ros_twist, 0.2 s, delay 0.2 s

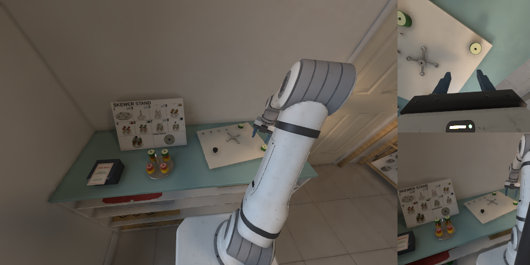R 503 -254 123, 0 0 -100, -70 -72 0, 62. Base. Camera 6 143 671, 72 -6 -69, -9 -100 0

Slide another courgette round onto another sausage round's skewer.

twist: {linear: {x: 0.002, y: -0.068, z: -0.127}, angular: {x: 0.00, y: 0.00, z: 0.00}}
gripper: {position: 0.062}
cmd_vel: {linear: {x: 0.000, y: 0.000}, angular: {z: 0.00}}
